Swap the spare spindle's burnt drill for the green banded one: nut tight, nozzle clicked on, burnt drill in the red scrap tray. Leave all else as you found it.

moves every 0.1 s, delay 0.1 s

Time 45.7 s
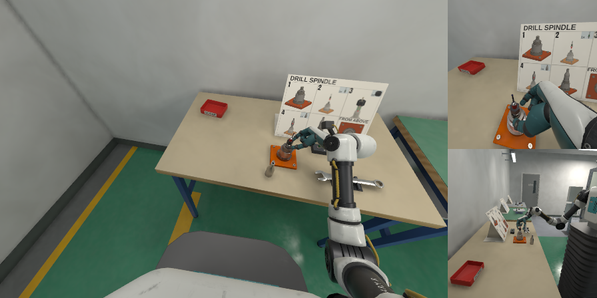C551 R572628362441579519530500595018t515523624i515570625m506543575r490540566l479539560e575622259

R478497518
R495499526t500499500
R516498517t500499500i500497500
R527499499i500499500
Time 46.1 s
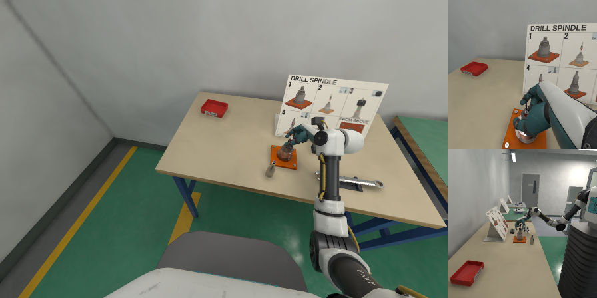C551 R568627369441579519530500595018t515524624i515570625m506543574r490540566l479539560e568623264

R519498480
R503497472t497507499
R481498482t498505499
R471498500t500502500
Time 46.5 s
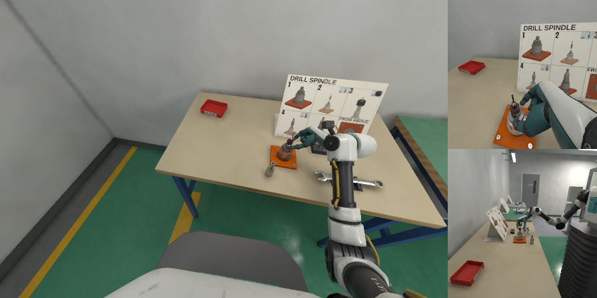C551 R572627362441579519530500595018t515523624i515570625m506543574r490540566l479539560e575622259

R478498519
R495499526
R516498516t500499500
R527498498
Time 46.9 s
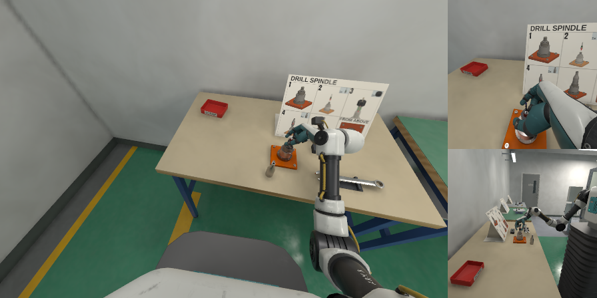C551 R568627369441579519530500595017t515524625i515570625m506543575r490540566l479539560e568623264

R519498480
R502498473t496507499
R481498483t498505499
R471498500t500502500
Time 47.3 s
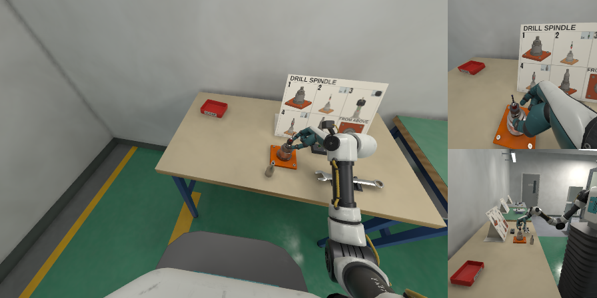C551 R572627362441579519530500595018t515523624i515570625m506543575r490540566l479539560e575622259

R478498518
R494499526t501500500
R516498516
R527498498
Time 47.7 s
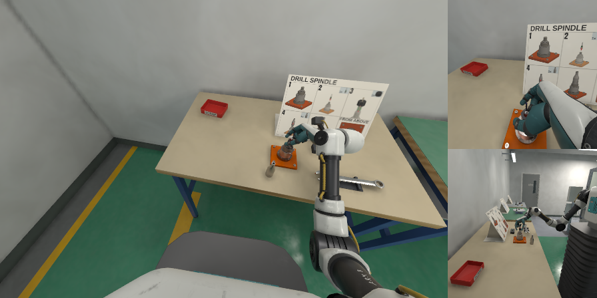C551 R568627369441579519530500595017t515524624i515570625m506543574r490540566l479539560e568623264

R520498480
R503497473t496507499
R481498483
R470498500t499501500
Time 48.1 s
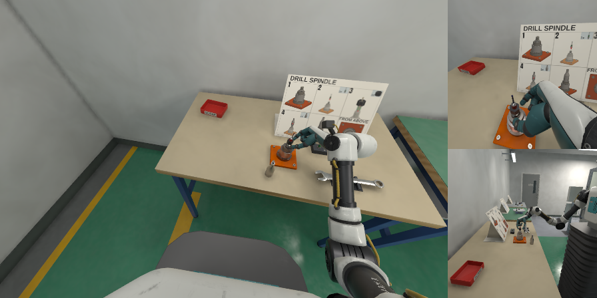C551 R572627362441579519530500595018t515524624i515570625m506543574r490540566l479539560e575622259

R478498518
R495499526
R517498516
R527498498
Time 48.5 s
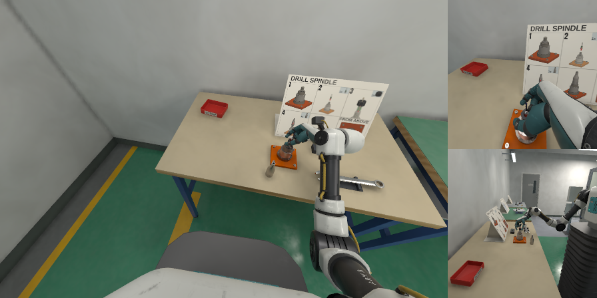C551 R568627369441579519530500595018t515524624i515570625m506543574r490540566l479539560e568623264

R519498480
R502498473t497507499
R481498483
R471498500t500501500
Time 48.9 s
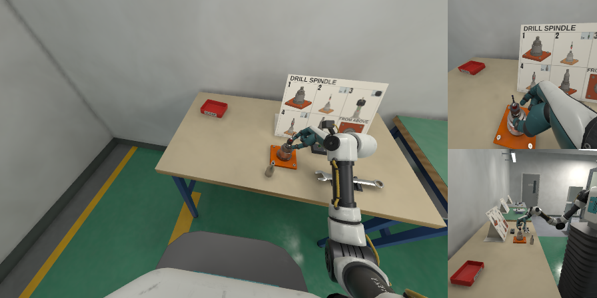C551 R572627362441579519530500595018t515524624i515570625m506543574r490540566l479539560e575622259

R479498518
R495499526
R516498516
R527498498
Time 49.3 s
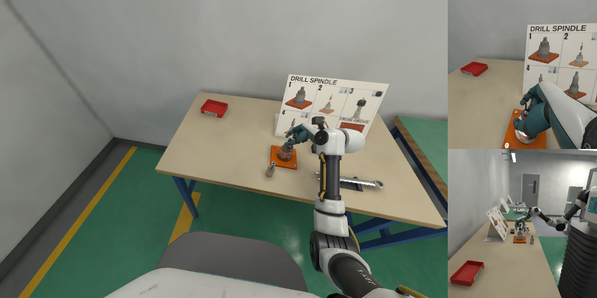C551 R568627369441579519530500595018t515524624i515570625m506543574r490540566l479539560e568623264

R519498480
R505498472t497507499
R494498478
Rt500501500
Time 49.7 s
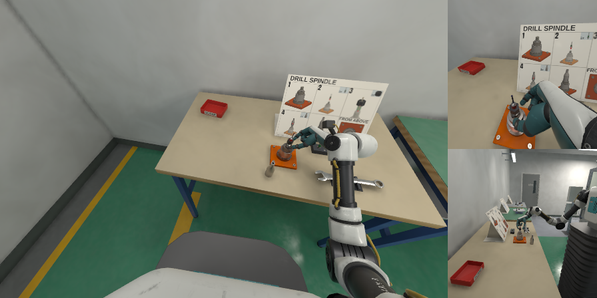C551 R573627362441579519530500595018t515524625i515570625m506543574r490540566l479539560e575622259

hold
R498499500i500499500
hold
R491499501
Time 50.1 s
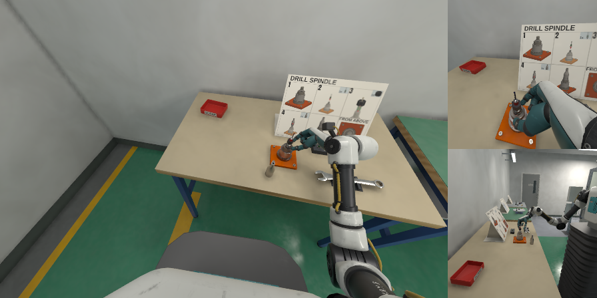C551 R572627361441579519530500595018t515524625i515570625m506543574r490540566l479539560e576623257

R478499506
R476498514
R486499524i502494500
R507498522i501494499
